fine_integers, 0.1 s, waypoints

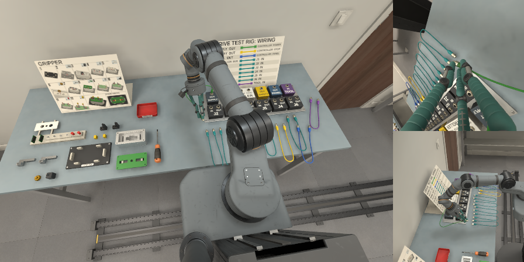R 521 58 85, -50 -13 -86, 19 95 -25, 16. Base. Head -8 62. Camera 4 160 894, 46 -7 -88, -14 -99 0
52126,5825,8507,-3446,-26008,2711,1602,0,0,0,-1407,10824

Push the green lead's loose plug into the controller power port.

52130,5811,9113,-3442,-25995,2718,0,3,-34,-2,-1581,10793
